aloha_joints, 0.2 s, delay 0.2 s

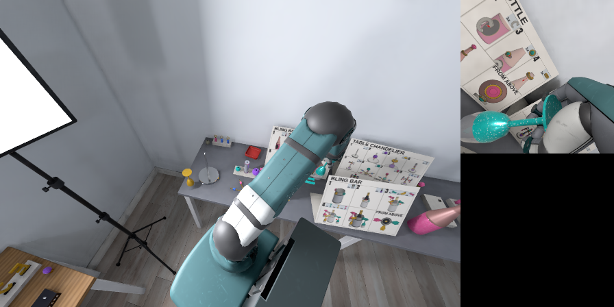R joints 102 41 100 -3 -33, -81 -620 307, -35 -9 -93, 23 -97 1, 9, tips 15 31 123, 24 62 124, 6 48 123. Torso joints 804. Base. Head -52 49. Camera -12 112 993, 41 -52 -75, -78 -62 0
[1.785, 0.722, 1.738, -0.059, -0.570, 0.09, 0.015, 0.031, 0.123, 0.024, 0.062, 0.124, 0.006, 0.048, 0.123, 0.804, 0.000, 0.000, 0.000, -0.900, 0.850]

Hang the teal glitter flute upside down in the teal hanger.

[1.786, 0.890, 1.702, -0.195, -0.572, 0.00, 0.015, 0.036, 0.122, 0.023, 0.060, 0.124, 0.006, 0.047, 0.122, 0.804, 0.000, 0.000, 0.000, -0.899, 0.849]
